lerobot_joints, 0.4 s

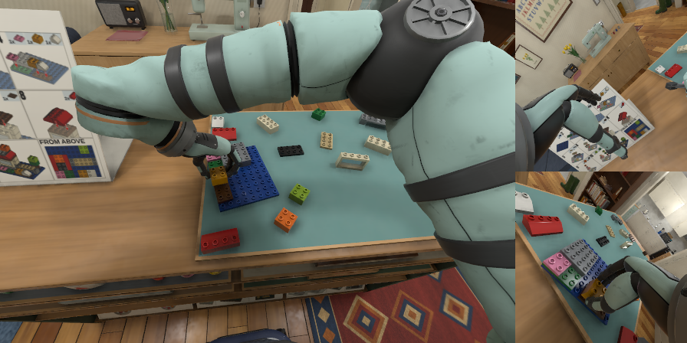R joints 134 22 -95 83 -129 141 -75, 500 19 49, 0 0 -100, 21 -98 0, 27, tips 14 18 104, 17 58 105, 4 58 105. L joints 131 84 -55 96 145 -135 94, 504 278 332, 0 0 -100, -100 0 0, 81, tips 13 10 103, 18 -89 104, 3 -90 105. Torso joints 107. Base. Head -9 32. Camera 250 -12 347, 63 -13 -77, -14 -99 5
{"right_j1.pos": 133.5, "right_j2.pos": 21.8, "right_j3.pos": -94.6, "right_j4.pos": 82.7, "right_j5.pos": -129.5, "right_j6.pos": 141.1, "right_j7.pos": -74.9, "right_grip.pos": 34, "right_thumb_x.pos": 13.7, "right_thumb_y.pos": 18.1, "right_thumb_z.pos": 104.5, "right_index_x.pos": 17.1, "right_index_y.pos": 57.8, "right_index_z.pos": 105.3, "right_middle_x.pos": 3.7, "right_middle_y.pos": 58.1, "right_middle_z.pos": 105.0, "left_j1.pos": 130.9, "left_j2.pos": 84.1, "left_j3.pos": -54.8, "left_j4.pos": 95.8, "left_j5.pos": 144.8, "left_j6.pos": -135.1, "left_j7.pos": 93.8, "left_grip.pos": 100, "left_thumb_x.pos": 12.7, "left_thumb_y.pos": 10.3, "left_thumb_z.pos": 103.3, "left_index_x.pos": 17.8, "left_index_y.pos": -89.0, "left_index_z.pos": 104.3, "left_middle_x.pos": 3.5, "left_middle_y.pos": -89.5, "left_middle_z.pos": 105.3, "t1.pos": 106.8, "forward.pos": 0.0, "left.pos": 0.0, "turn_left.pos": 0.0, "pan.pos": -8.5, "tilt.pos": 31.6}

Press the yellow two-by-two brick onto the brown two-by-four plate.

{"right_j1.pos": 133.4, "right_j2.pos": 21.9, "right_j3.pos": -95.2, "right_j4.pos": 83.6, "right_j5.pos": -129.8, "right_j6.pos": 140.3, "right_j7.pos": -75.6, "right_grip.pos": 16, "right_thumb_x.pos": 13.7, "right_thumb_y.pos": 28.1, "right_thumb_z.pos": 102.5, "right_index_x.pos": 16.9, "right_index_y.pos": 51.0, "right_index_z.pos": 103.7, "right_middle_x.pos": 3.8, "right_middle_y.pos": 55.8, "right_middle_z.pos": 105.1, "left_j1.pos": 130.9, "left_j2.pos": 84.1, "left_j3.pos": -54.8, "left_j4.pos": 95.8, "left_j5.pos": 144.8, "left_j6.pos": -135.1, "left_j7.pos": 93.8, "left_grip.pos": 100, "left_thumb_x.pos": 12.7, "left_thumb_y.pos": 10.3, "left_thumb_z.pos": 103.3, "left_index_x.pos": 17.8, "left_index_y.pos": -89.0, "left_index_z.pos": 104.3, "left_middle_x.pos": 3.5, "left_middle_y.pos": -89.5, "left_middle_z.pos": 105.3, "t1.pos": 106.8, "forward.pos": 0.0, "left.pos": 0.1, "turn_left.pos": 0.0, "pan.pos": -8.5, "tilt.pos": 31.6}
